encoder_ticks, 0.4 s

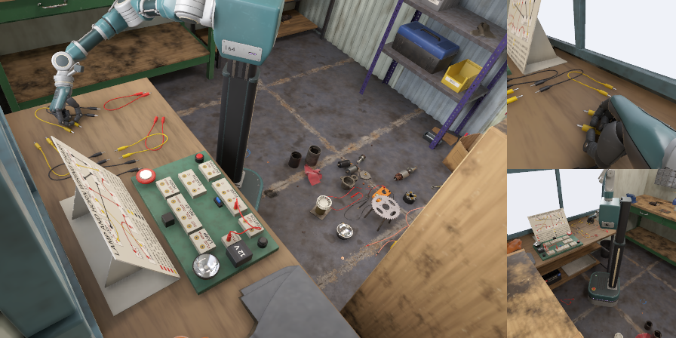R joints 131 127 -146 79 122 -46 -37, 288 -537 786, 15 51 -85, 96 -28 0, 0, tips 18 36 106, 19 56 107, 6 44 69, -10 41 62, -21 40 56. Torso joints 723. Base. Camera 1211 182 1791, -67 -3 -74, -19 97 14
3535,3498,392,2943,3439,1527,1629,0,18,36,106,19,56,107,6,44,69,-10,41,62,-21,40,56,723,0,0,2048

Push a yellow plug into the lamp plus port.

3535,3498,392,2943,3439,1527,1629,9,18,30,107,17,64,107,6,44,74,-10,40,66,-21,39,59,723,0,0,2048
